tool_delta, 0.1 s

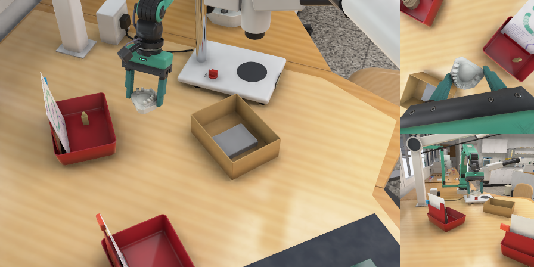R -148 952 989, -13 94 -32, -93 0 37, 71. Camera 2024, -1 74 67, 100 1 0

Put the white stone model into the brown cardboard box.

R491451504503500492492
